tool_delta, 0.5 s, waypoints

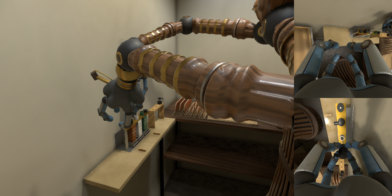R -76 296 1083, -3 100 2, -33 -3 94, 25, tips 0 -21 179, 23 0 179, 0 24 179, -23 0 179. L -109 255 690, -25 79 56, -32 -61 72, 43, tips 0 31 179, 31 0 179, 0 -31 179, -31 0 179. Base. Camera 552, -1 27 96, 100 4 0

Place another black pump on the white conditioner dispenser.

R498498574500500500486t500511494i486501493m500483491r515500492 L500500500500500500501t500500500i500500500m500500500r500500500 B500500500
